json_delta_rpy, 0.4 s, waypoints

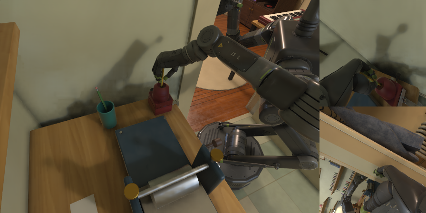R 347 -83 315, -38 91 17, 92 39 -8, 96, tips 15 -12 123, 21 106 124, 4 106 125, -13 107 122, -28 104 102. L 486 329 176, 18 4 -98, -97 -14 -18, 3, tips 15 -37 124, 21 -55 124, 4 -56 125, -12 -51 122, -28 -52 109. Camera 328 832 615, 20 -62 -76, -93 -37 6

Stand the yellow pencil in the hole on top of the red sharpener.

{"right": {"position": {"x": 0.2, "y": 0.0, "z": 0.0}}, "left": {"position": {"x": 0.2, "y": 0.1, "z": -1.1}, "rotation": {"roll": 0.0, "pitch": 0.1, "yaw": 0.0}, "grip": 0.31, "thumb": {"thumb_x": 0.0, "thumb_y": 12.4, "thumb_z": 0.7}, "index": {"index_x": 0.0, "index_y": -13.8, "index_z": 1.1}, "middle": {"middle_x": 0.0, "middle_y": -13.4, "middle_z": -0.3}, "ring": {"ring_x": 0.0, "ring_y": -16.6, "ring_z": 0.0}, "little": {"little_x": 0.0, "little_y": -19.3, "little_z": 0.0}}}
